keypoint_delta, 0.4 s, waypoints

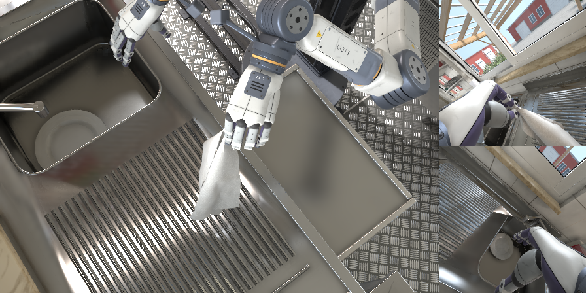R -151 963 585, 0 100 0, -80 0 -60, 96, tips 15 -12 123, 21 106 124, 4 106 125, -13 107 122, -28 104 102. L 40 790 298, -14 92 -36, 33 39 86, 0, tips 15 -43 124, 22 -51 126, 5 -48 125, -12 -47 122, -28 -49 109. Camera 2056, 2 94 34, 100 -2 0

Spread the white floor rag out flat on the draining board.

R500500500 L508477515495497493494496494t506461477i497524488m500512494r500500500l500500499
